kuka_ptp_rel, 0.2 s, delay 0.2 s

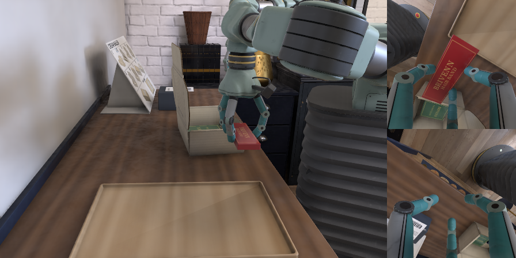R joints 114 37 -106 91 -106 108 71, 526 -216 155, 0 0 -100, -58 82 0, 59, tips 0 -37 146, 33 19 147, -32 19 146. L joints 122 71 -112 131 -113 111 109, 344 335 109, 0 1 -100, 5 100 1, 58, tips 0 36 146, 36 -22 147, -31 -14 146. Torso joints 305. Base. Camera 142 1026 370, 39 -86 -34, -91 -42 1

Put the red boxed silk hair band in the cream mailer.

R: PTP_REL {A1 0.04, A2 0.06, A3 0.02, A4 0.12, A5 -0.01, A6 0.00, A7 0.07}
L: PTP_REL {A1 -3.24, A2 -7.87, A3 2.23, A4 -5.58, A5 0.82, A6 -1.84, A7 4.64}
L: GRIP(43.7)
